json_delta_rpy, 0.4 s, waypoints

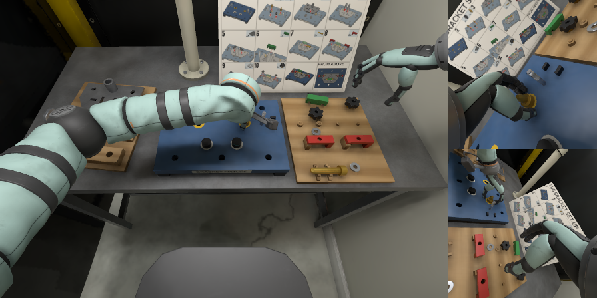R 481 -316 194, 0 0 -100, 76 65 -1, 60, tips 13 3 104, 18 76 105, 3 76 105. L 515 -59 54, 0 0 -100, -97 25 0, 37, tips 13 -15 105, 20 -64 105, 5 -64 105. Base. Head 0 50. Camera 157 -2 510, 50 0 -87, 0 -100 0

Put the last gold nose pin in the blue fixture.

{"right": {"position": {"x": 0.0, "y": -0.1, "z": 0.0}, "thumb": {"thumb_x": 0.2, "thumb_y": 0.1, "thumb_z": -0.1}, "index": {"index_x": 0.0, "index_y": 0.5, "index_z": -0.1}, "middle": {"middle_x": -0.5, "middle_y": -0.1, "middle_z": 0.0}}, "left": {"position": {"x": 0.0, "y": 0.1, "z": 24.4}, "thumb": {"thumb_x": 0.1, "thumb_y": 0.3, "thumb_z": 0.0}, "index": {"index_x": -0.1, "index_y": -0.2, "index_z": 0.1}, "middle": {"middle_x": 0.0, "middle_y": -0.1, "middle_z": 0.0}}, "base": {"forward": 0.0, "left": 0.1, "turn_left": 0.0}}
